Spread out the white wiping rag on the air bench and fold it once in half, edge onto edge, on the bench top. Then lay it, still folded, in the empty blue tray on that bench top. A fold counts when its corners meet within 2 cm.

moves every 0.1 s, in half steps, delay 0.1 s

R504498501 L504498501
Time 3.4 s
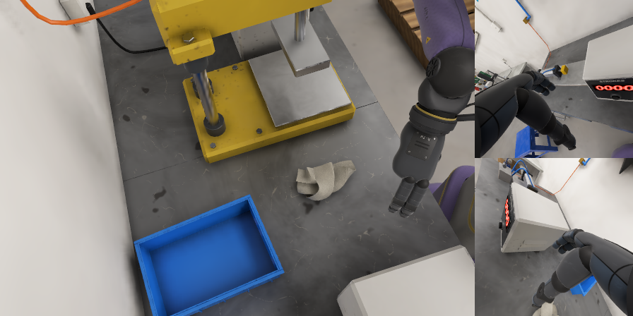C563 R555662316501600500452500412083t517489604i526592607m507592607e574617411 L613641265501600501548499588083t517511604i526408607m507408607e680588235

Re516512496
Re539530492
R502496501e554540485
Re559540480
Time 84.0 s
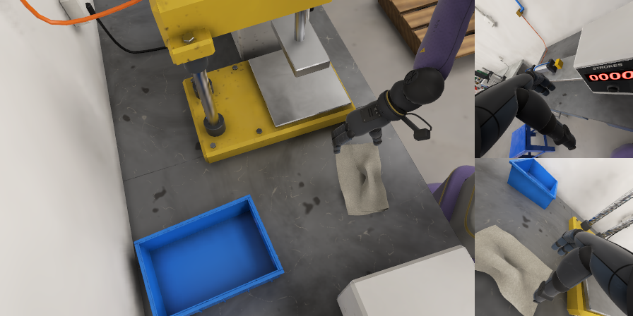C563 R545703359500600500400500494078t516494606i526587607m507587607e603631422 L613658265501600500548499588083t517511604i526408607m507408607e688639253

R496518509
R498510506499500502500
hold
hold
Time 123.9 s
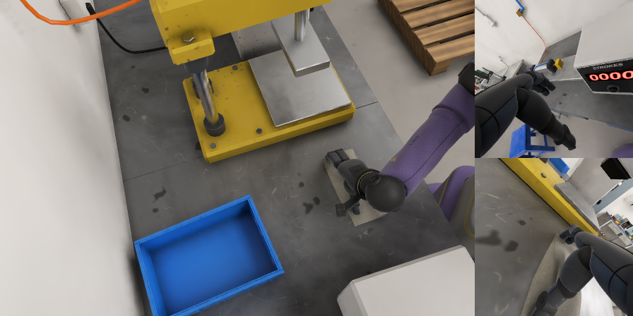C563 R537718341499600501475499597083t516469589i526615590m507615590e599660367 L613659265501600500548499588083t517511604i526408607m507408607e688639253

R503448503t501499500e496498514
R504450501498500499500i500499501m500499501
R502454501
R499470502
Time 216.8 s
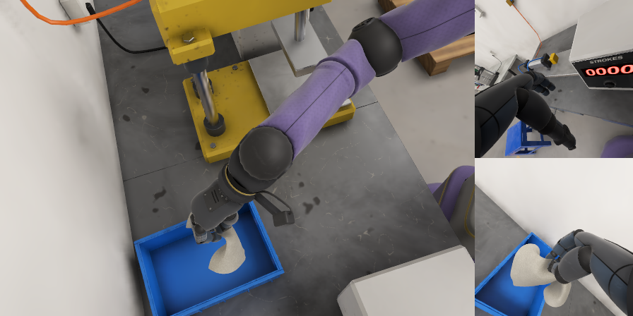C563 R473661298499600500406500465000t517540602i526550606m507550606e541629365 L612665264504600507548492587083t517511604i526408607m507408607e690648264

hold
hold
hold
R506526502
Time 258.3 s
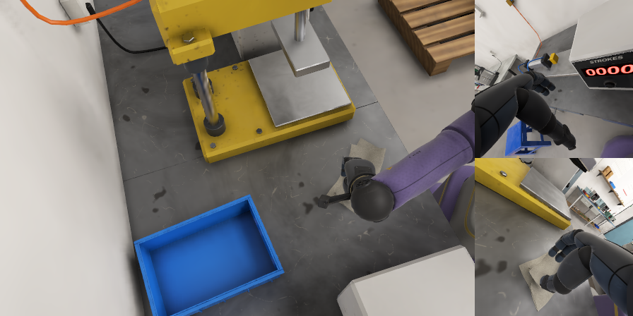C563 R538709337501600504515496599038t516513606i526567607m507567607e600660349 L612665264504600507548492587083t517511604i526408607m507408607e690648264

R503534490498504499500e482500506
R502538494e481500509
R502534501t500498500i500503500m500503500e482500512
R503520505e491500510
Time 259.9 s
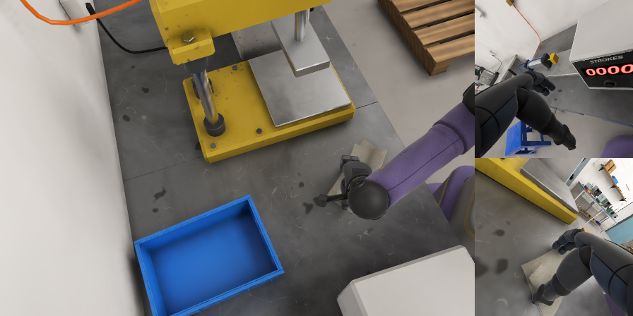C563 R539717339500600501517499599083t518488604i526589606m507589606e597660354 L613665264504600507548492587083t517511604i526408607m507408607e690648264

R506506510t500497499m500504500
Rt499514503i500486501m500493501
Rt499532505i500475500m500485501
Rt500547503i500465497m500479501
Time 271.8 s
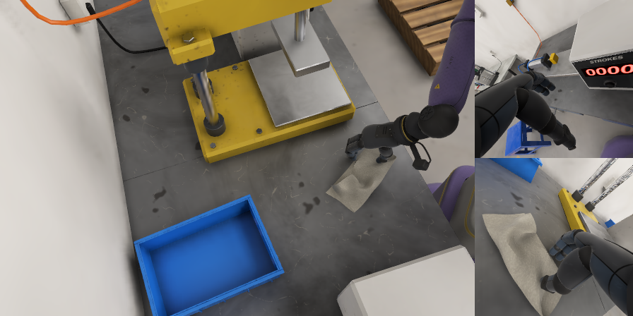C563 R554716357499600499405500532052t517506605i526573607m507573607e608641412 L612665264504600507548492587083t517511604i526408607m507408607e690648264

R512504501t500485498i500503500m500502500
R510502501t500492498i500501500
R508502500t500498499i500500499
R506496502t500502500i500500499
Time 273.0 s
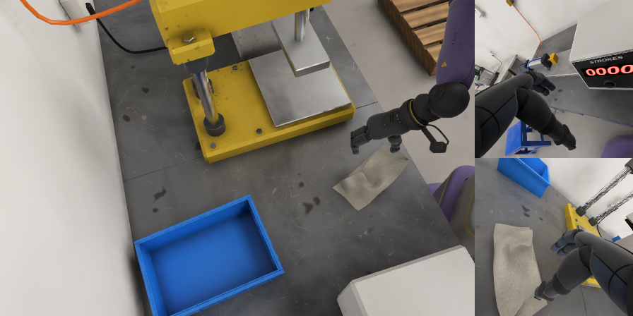C563 R555706358499600500400499506069t517497605i526583607m507583607e603631422 L612665264504600507548492587083t517511604i526408607m507408607e690648264

R502486507500466500500e459456529
R502486507500466500500
R500486506500466500500
R500486506500470500500
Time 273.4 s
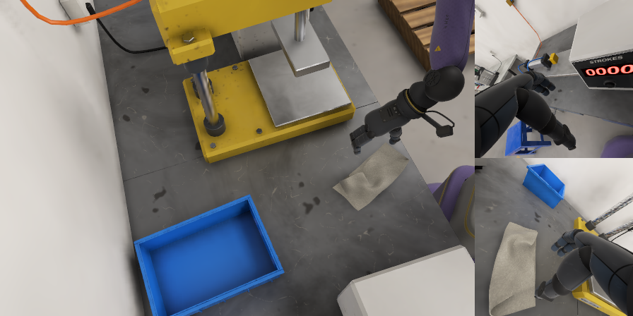C563 R555703360500600500402500480070t517497605i526583607m507583607e594621428 L612665264504600507548492587083t517511604i526408607m507408607e690648264

R503490505498482499500
R503496503498494499500
R502498501
hold
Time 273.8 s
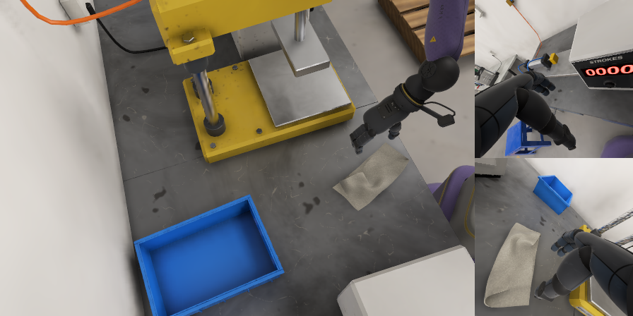C563 R555702360500600499404500472070t517497605i526583607m507583607e592618429 L612665264504600507548492587083t517511604i526408607m507408607e690648264

hold
R502496501
R498500491500492500500t500495500i500506500m500506500
R490508477502478501500
R482512466501468502500i500504500m500504500
R480514466499464502500t500499500e435496481
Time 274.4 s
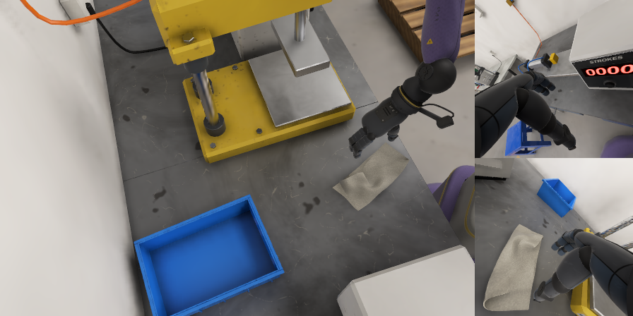C563 R553704357500600500408500462079t517493605i526588607m507588607e585618427 L612664264504600507548492587083t517511604i526408607m507408607e690648264

R482516466500464500500e433496478
R486518467500464500500e441500474
R490522477500474500500e462508478
R495530488500488500500
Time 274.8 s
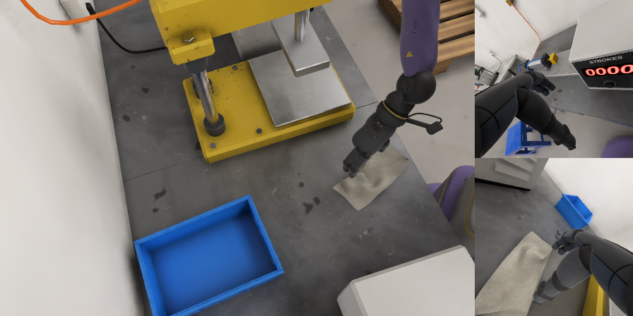C563 R549708349499600500421499439080t517492605i526588607m507588607e573619423 L612664264504600507548492587083t517511604i526408607m507408607e690648264

R499536496
R502538499
R501530498t500497499i500503500m500503500
R498514499
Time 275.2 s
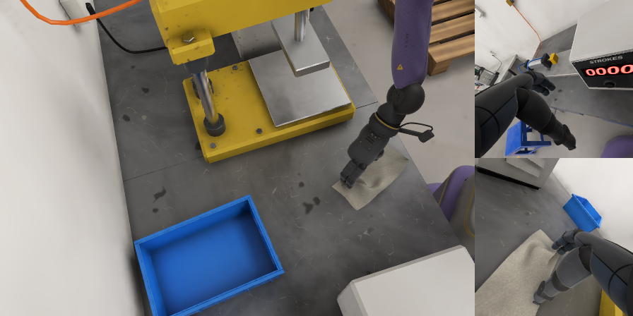C563 R549717348499600500423499437081t516492605i526588607m507588607e575625420 L612664264504600507548492587083t517511604i526408607m507408607e690648264

R498510501t501495498i500507499m500506499
R496510501502498501500t501495498i500507498
R496512501t501492495i500511495m500508496
R494512500t501492495i500510495m500508496
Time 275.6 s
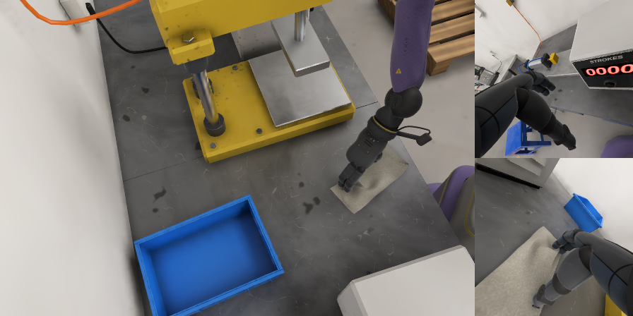C563 R548717347499600499423498436083t517487603i526593606m507593606e575625419 L613665264504600507548492587083t517511604i526408607m507408607e690648264

R496512501t501490493i500512493m500508495
R498510501t501492495i500509495m500504498
R498510501t500491494i500511493m500504498
R496508499501498498500i500503498m500499500
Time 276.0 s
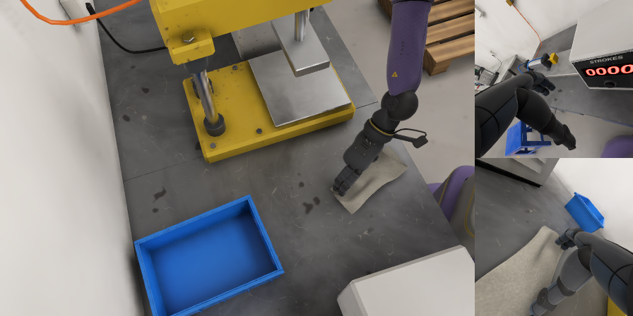C563 R546718347499600499424498436083t518477597i526603600m507603600e574626418 L612665264504600507548492587083t517511604i526408607m507408607e690648264

R496508499t500495497i500503498m500498501
R496510499t500499500m500499501
R498510501t500499499i500505497m500504497
R498512501i500505496m500505496
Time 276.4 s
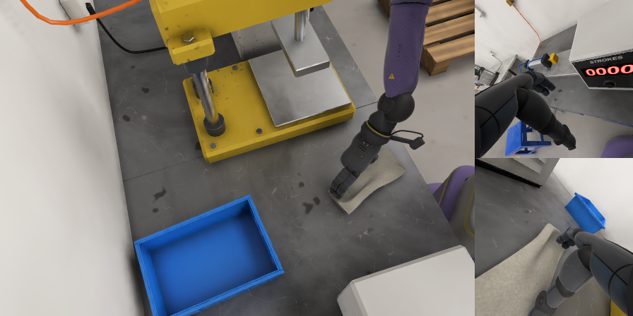C563 R545719345499600498424498435083t517471594i526605598m507605598e573627417 L613664264504600507548492587083t517511604i526408607m507408607e690648264

R496514501504500499500t500497496i500508493m500508493
R496514501502498501500t499497496i500508493m500508493
R498514501i500507495m500507495
Rt498499498i500505496m500505496
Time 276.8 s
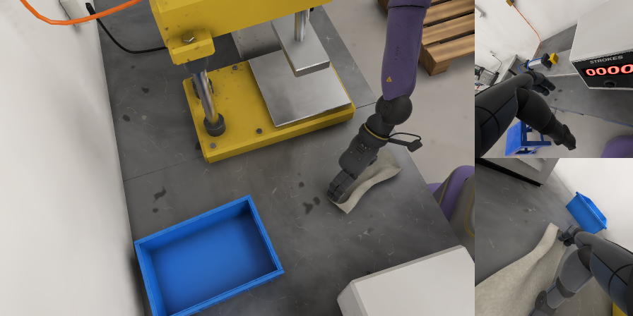C563 R544720345499600499425499434083t518469589i526613591m507613591e572627416 L612665264504600507548492587083t517511604i526408607m507408607e690648264

R501492504i500501499
R503464505i500500501m500501500
R508448508498508501500t500505507i500486512m500486512e496466522
R518450517499518502500t501511510i500485512m500485512
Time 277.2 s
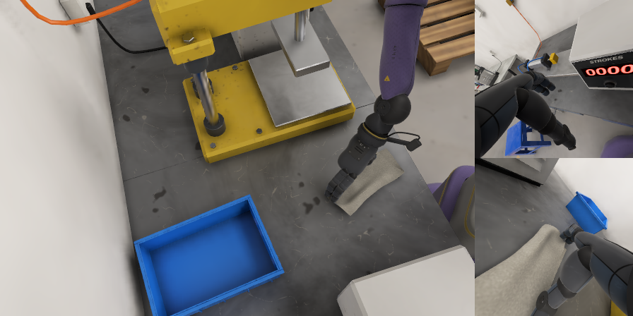C563 R544716345500600500424500434083t516469590i526615590m507615590e570623418 L612665264504600507548492587083t517511604i526408607m507408607e690648264

R525458523499528502500i500487510m500487510
R530466529500534500500t500508505i500487508m500487508
R531468531500536500500i500487506m500487506
R531470533500536500500t500503502i500489504m500489504
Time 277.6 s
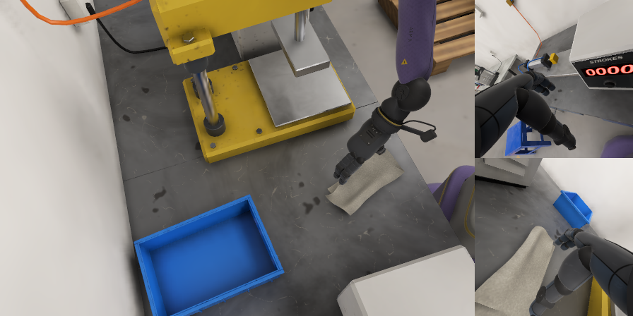C563 R549708351500600500412500453083t517480600i526597604m507597604e580621424 L612664264504600507548492587083t517511604i526408607m507408607e690648264

R533470533500536500500t500505502i500495501m500495501e555496521
R533470533500536500500t500506503i500497500m500497500
R524476525500528500500t500508503
R511486511t500508503i500494501m500496501
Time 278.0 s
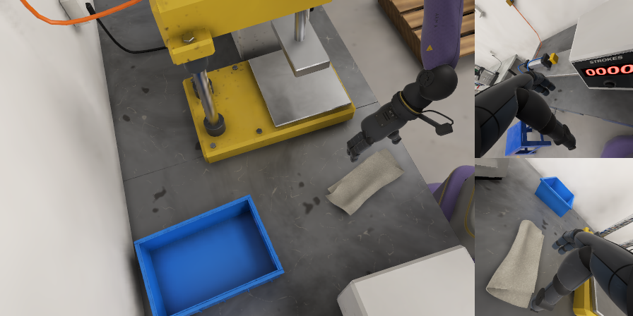C563 R555702358500600500402500478083t517486603i526588606m507588606e592620428 L612665264504600507548492587083t517511604i526408607m507408607e690648264

Rt500520503i500483501m500491501
R502498501t500502501i500501500m500501500
hold
hold
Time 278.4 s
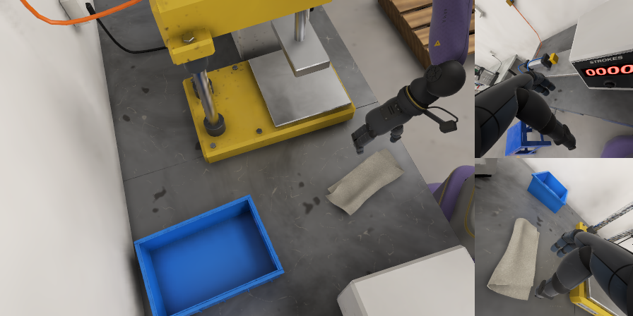C563 R556701358500600500402500480071t517497606i526583607m507583607e593620428 L612665264504600507548492587083t517511604i526408607m507408607e690648264

hold
R485510486500490500500t500493498i500507499m500507499
R466520472500478500500
R457524468502474501500i500505499m500505499
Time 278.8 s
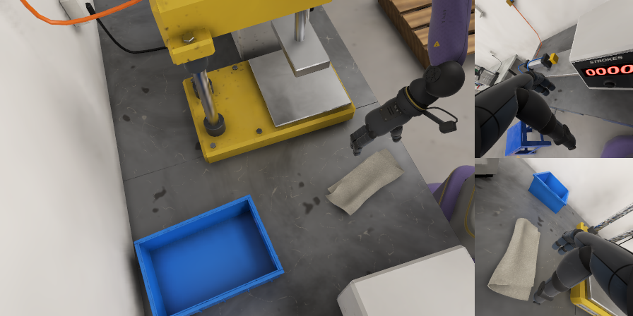C563 R553703356500600500403500475083t516489604i526591606m507591606e587621426 L613664264504600507548492587083t517511604i526408607m507408607e690648264

R457524468500474500500
R459524468500474500500e435502472
R462522471500476500500
R478512482500484500500
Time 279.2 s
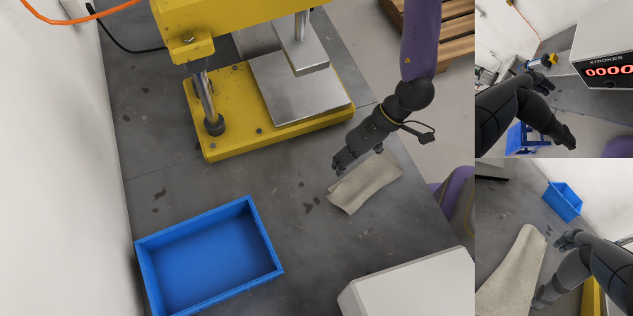C563 R543709349500600501410500456083t517486603i526594606m507594606e574623420 L612664264504600507548492587083t517511604i526408607m507408607e690648264

R495500495
hold
hold
hold
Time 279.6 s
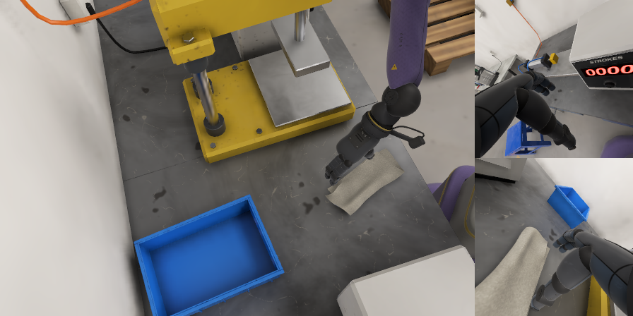C563 R541710348500600501412500452083t517486603i526594606m507594606e573622420 L612664264504600507548492587083t517511604i526408607m507408607e690648264

hold
hold
R504498499
hold
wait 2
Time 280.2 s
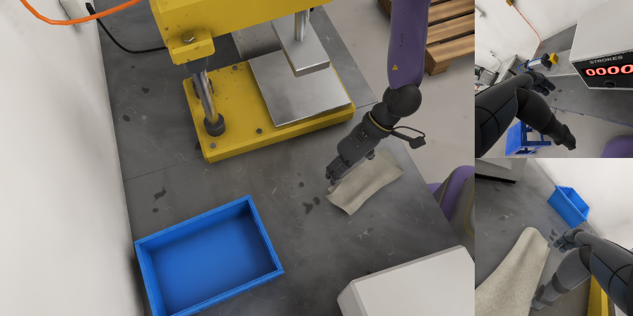C563 R542710348500600500412500452083t517486603i526594606m507594606e573623420 L612665264504600507548492587083t517511604i526408607m507408607e690648264

R502502501500504500500t500501500i500499500m500499500
R502506499500508500500
R502516499
R502526499
R502530501
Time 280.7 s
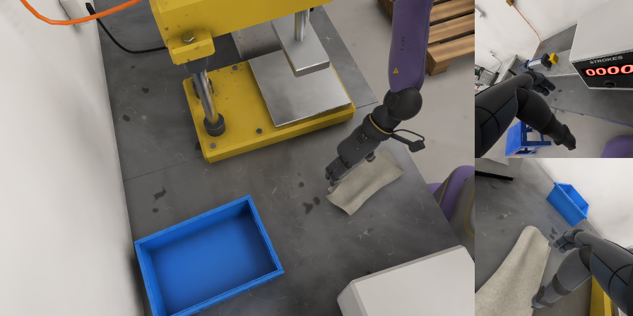C563 R542713347500600500410500456083t517487603i526593606m507593606e575627418 L612665264504600507548492587083t517511604i526408607m507408607e690648264

R504528501t500498499i500503499m500503499
R505518503
R507508506t501495497i500505497m500505497
R508510508t501495497i500505497
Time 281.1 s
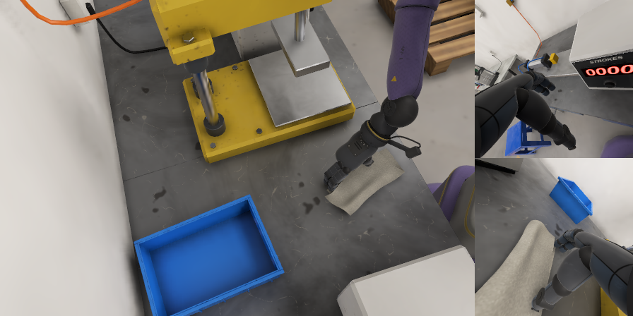C563 R542718347500600500411500455083t516485602i526596605m507596605e577629417 L612665264504600507548492587083t517511604i526408607m507408607e690648264

R510510509t501495497i500507495m500505496
R513510507500500500500t501494497i500507496m500504498
R511510507t501493495i500509494m500506497
R510510509t501493494i500508495
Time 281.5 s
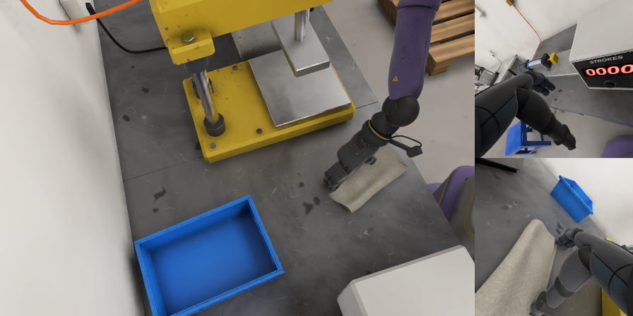C563 R543719348500600500411500455083t517478598i526602600m507602600e578629417 L612665264504600507548492587083t517511604i526408607m507408607e690648264

R510510509t500493493i500509493m500505497
R509508506500498500500t500495494i500508494
R509508506i500506495
Rt500503503i500496502m500496502
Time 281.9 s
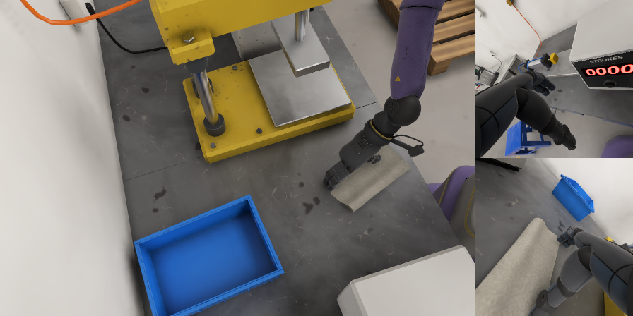C563 R544720349500600500411500454083t517471591i526610595m507610595e580630417 L612665264504600507548492587083t517511604i526408607m507408607e690648264

R503498503t500514510i500485506m500491505
R503478503t501525514i500475508m500485506
R507458506502502499500t501531514i500472506m500485505e481470516
R510450509502510501500t501528510i500477504m500491503e493472519
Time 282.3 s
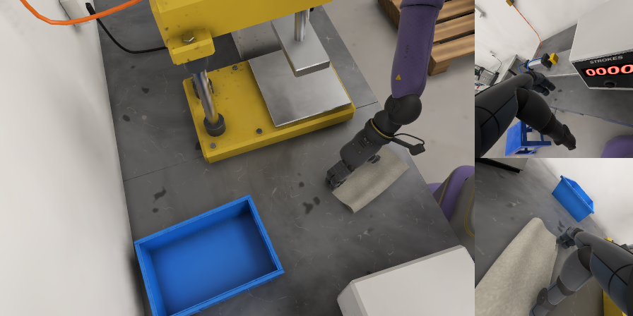C563 R545717349501600500411501454083t517486601i526596601m507596601e578627419 L612665264504600507548492587083t517511604i526408607m507408607e690648264

R515452512500518500500t501523505i500482503m500496502
R522462518500526500500t499477491i500495504m500495504
R525468521499530502500t499479495
R525470523499532502500t499495499i500499502
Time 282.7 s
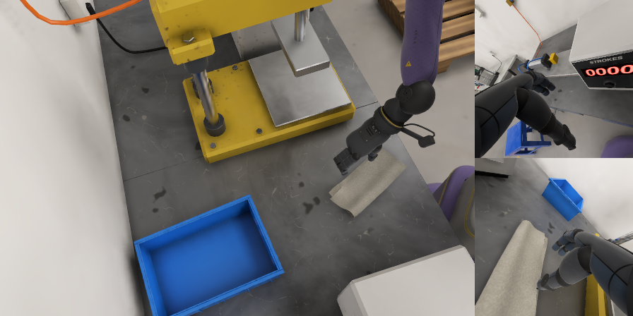C563 R548708352501600500405501469072t517495605i526583605m507583605e585625423 L612664264504600507548492587083t517511604i526408607m507408607e690648264

R525472523500532500500t500522505i500488501m500493501
R525472523500532500500t500503501i500501500m500501500
R525474521499530502500t500502500i500498500m500500501e542502507
R515482512499518502500t500496499i500505500m500505500e522500504
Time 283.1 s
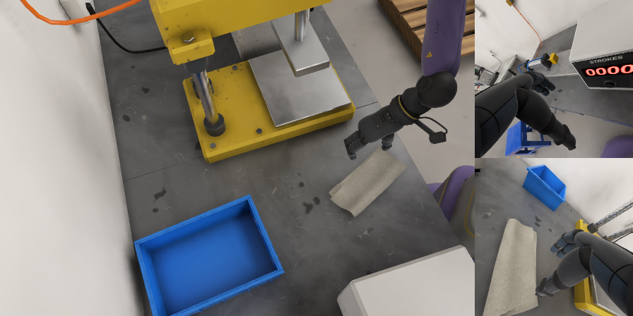C563 R553702357501600500400501493065t517499607i526580607m507580607e595625425 L612665264504600507548492587083t517511604i526408607m507408607e690648264

Rt500500499e508500500
hold
R502498501
R504498499500502500500t500505500i500494500m500494500
